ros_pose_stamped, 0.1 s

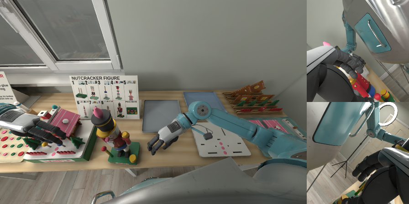R 236 -82 187, -15 42 -89, -11 89 44, 46, tips 15 16 124, 24 77 126, 6 77 125. L 330 257 287, -25 -38 -89, 32 83 -45, 50, tips 15 -14 124, 24 -79 125, 7 -79 125. Base. Head -16 48. Camera 111 -22 624, 64 -18 -74, -28 -96 0
right_pose: {position: {x: 0.2361, y: -0.0820, z: 0.1870}, orientation: {x: 0.072, y: -0.971, z: -0.222, w: 0.061}}
right_gripper: {position: 0.0461}
right_thumb: {thumb_x: 0.0154, thumb_y: 0.0162, thumb_z: 0.1242}
right_index: {index_x: 0.0238, index_y: 0.0772, index_z: 0.1256}
right_middle: {middle_x: 0.0062, middle_y: 0.0773, middle_z: 0.1252}
left_pose: {position: {x: 0.3301, y: 0.2575, z: 0.2873}, orientation: {x: -0.188, y: -0.953, z: 0.218, w: 0.090}}
left_gripper: {position: 0.0502}
left_thumb: {thumb_x: 0.0148, thumb_y: -0.0140, thumb_z: 0.1242}
left_index: {index_x: 0.0242, index_y: -0.0789, index_z: 0.1250}
left_middle: {middle_x: 0.0067, middle_y: -0.0795, middle_z: 0.1252}
base: {forward: 0.0000, left: 0.0000, turn_left: 0.000}
head: {pan: -0.279, tilt: 0.839}

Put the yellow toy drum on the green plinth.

right_pose: {position: {x: 0.2350, y: -0.1173, z: 0.1998}, orientation: {x: 0.008, y: -0.960, z: -0.255, w: 0.110}}
right_thumb: {thumb_x: 0.0156, thumb_y: 0.0162, thumb_z: 0.1243}
right_index: {index_x: 0.0238, index_y: 0.0774, index_z: 0.1257}
left_pose: {position: {x: 0.3325, y: 0.2691, z: 0.3011}, orientation: {x: -0.114, y: -0.952, z: 0.247, w: 0.142}}
left_gripper: {position: 0.0507}
left_thumb: {thumb_x: 0.0149, thumb_y: -0.0135, thumb_z: 0.1244}
left_index: {index_x: 0.0243, index_y: -0.0790, index_z: 0.1250}
